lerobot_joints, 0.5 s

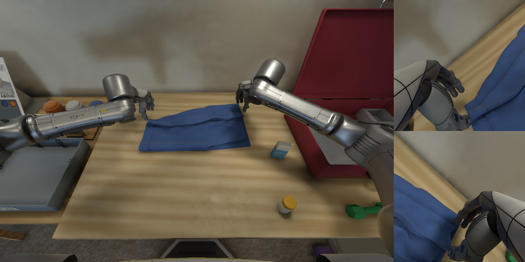R joints 49 47 -50 103 41 -75 50, 708 -207 894, -6 -2 -100, 99 15 -6, 45, tips 14 21 134, 25 81 136, 7 81 135, -12 81 131. L joints 51 57 -63 115 36 -69 68, 660 215 889, 0 0 -100, -100 9 0, 45, tips 14 -20 134, 25 -81 135, 7 -81 135, -11 -82 132. Torso joints 711. Base. Head 0 50. Camera 133 0 1404, 63 0 -77, 0 -100 0
{"right_j1.pos": 48.6, "right_j2.pos": 46.8, "right_j3.pos": -49.8, "right_j4.pos": 103.0, "right_j5.pos": 41.1, "right_j6.pos": -74.5, "right_j7.pos": 50.1, "right_grip.pos": 43, "right_thumb_x.pos": 13.7, "right_thumb_y.pos": 20.6, "right_thumb_z.pos": 133.9, "right_index_x.pos": 25.0, "right_index_y.pos": 81.2, "right_index_z.pos": 135.6, "right_middle_x.pos": 6.6, "right_middle_y.pos": 81.3, "right_middle_z.pos": 135.2, "right_ring_x.pos": -11.7, "right_ring_y.pos": 81.4, "right_ring_z.pos": 131.1, "left_j1.pos": 50.6, "left_j2.pos": 57.3, "left_j3.pos": -63.0, "left_j4.pos": 115.1, "left_j5.pos": 35.7, "left_j6.pos": -69.2, "left_j7.pos": 68.4, "left_grip.pos": 43, "left_thumb_x.pos": 13.6, "left_thumb_y.pos": -20.4, "left_thumb_z.pos": 134.0, "left_index_x.pos": 25.3, "left_index_y.pos": -81.3, "left_index_z.pos": 135.4, "left_middle_x.pos": 6.7, "left_middle_y.pos": -81.4, "left_middle_z.pos": 135.3, "left_ring_x.pos": -11.5, "left_ring_y.pos": -81.8, "left_ring_z.pos": 131.6, "t1.pos": 710.7, "forward.pos": 0.0, "left.pos": 0.0, "turn_left.pos": 0.0, "pan.pos": 0.0, "tilt.pos": 50.5}

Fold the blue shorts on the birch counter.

{"right_j1.pos": 45.3, "right_j2.pos": 47.1, "right_j3.pos": -49.6, "right_j4.pos": 104.0, "right_j5.pos": 36.0, "right_j6.pos": -70.7, "right_j7.pos": 51.4, "right_grip.pos": 32, "right_thumb_x.pos": 14.9, "right_thumb_y.pos": 26.7, "right_thumb_z.pos": 133.9, "right_index_x.pos": 25.0, "right_index_y.pos": 75.2, "right_index_z.pos": 135.6, "right_middle_x.pos": 6.5, "right_middle_y.pos": 75.1, "right_middle_z.pos": 135.2, "right_ring_x.pos": -11.7, "right_ring_y.pos": 75.2, "right_ring_z.pos": 131.2, "left_j1.pos": 49.1, "left_j2.pos": 56.8, "left_j3.pos": -63.1, "left_j4.pos": 115.5, "left_j5.pos": 32.8, "left_j6.pos": -70.1, "left_j7.pos": 70.9, "left_grip.pos": 39, "left_thumb_x.pos": 14.1, "left_thumb_y.pos": -24.9, "left_thumb_z.pos": 133.5, "left_index_x.pos": 24.7, "left_index_y.pos": -79.3, "left_index_z.pos": 134.8, "left_middle_x.pos": 6.7, "left_middle_y.pos": -80.4, "left_middle_z.pos": 134.8, "left_ring_x.pos": -11.5, "left_ring_y.pos": -78.8, "left_ring_z.pos": 131.6, "t1.pos": 710.6, "forward.pos": 0.0, "left.pos": 0.0, "turn_left.pos": 0.0, "pan.pos": 0.0, "tilt.pos": 50.5}
